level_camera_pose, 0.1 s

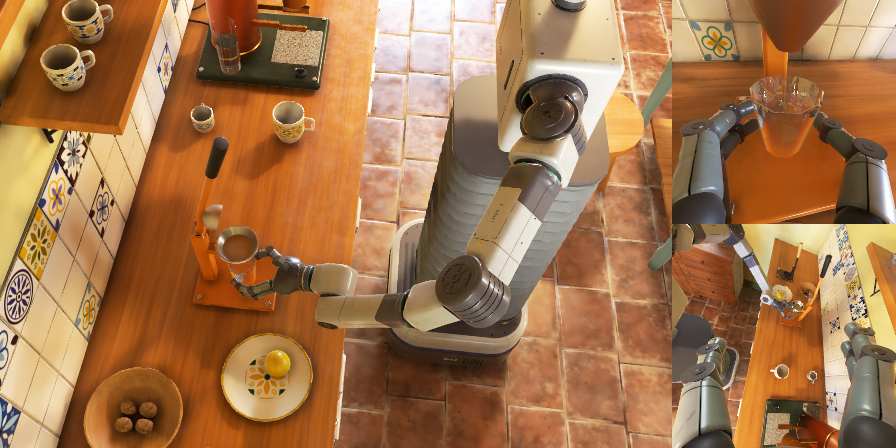R 77 782 1172, -21 64 -74, -94 -34 -2, 126, tips 0 -75 146, 12 74 147, -12 74 147. L -186 1396 710, -91 31 27, 29 0 96, 58, tips 0 39 145, 12 -37 147, -12 -35 147. Camera 2353, 2 86 51, 100 -2 0
R519695543479564426406466498126t500500500i500500500m500500500 L454849427409531527529500596058t500500500i500500500m500500500

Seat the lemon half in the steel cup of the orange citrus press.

L461846425409531527529500596078t500509500i500490500m500488500
